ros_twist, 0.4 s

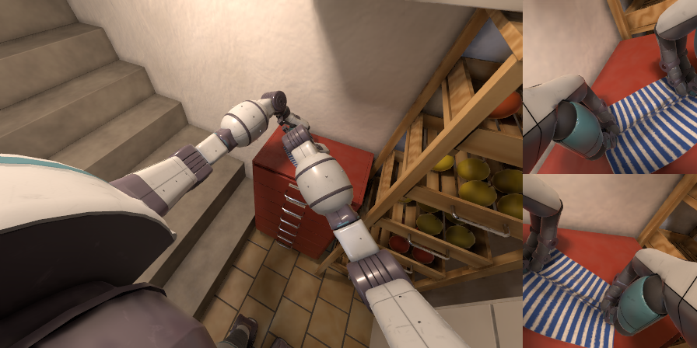R 703 112 151, 7 5 -100, 74 -67 2, 0, tips 21 53 150, 30 64 153, 6 65 152. L 810 223 149, -5 -7 -100, -67 74 -2, 0, tips 22 -53 151, 31 -66 154, 7 -64 152. Camera 92 36 812, 55 29 -78, 47 -88 0

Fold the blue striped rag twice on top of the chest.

right_twist: {linear: {x: 0.000, y: -0.001, z: 0.000}, angular: {x: 0.00, y: 0.00, z: 0.00}}
right_gripper: {position: 0.000}
right_thumb: {thumb_x: -0.007, thumb_y: -0.074, thumb_z: 0.027}
right_index: {index_x: 0.003, index_y: 0.064, index_z: 0.021}
right_middle: {middle_x: -0.001, middle_y: 0.050, middle_z: 0.011}
left_twist: {linear: {x: 0.000, y: 0.000, z: 0.000}, angular: {x: 0.00, y: 0.00, z: 0.00}}
left_gripper: {position: 0.000}
left_thumb: {thumb_x: -0.008, thumb_y: 0.077, thumb_z: 0.025}
left_index: {index_x: 0.002, index_y: -0.066, index_z: 0.020}
left_middle: {middle_x: -0.003, middle_y: -0.053, middle_z: 0.013}
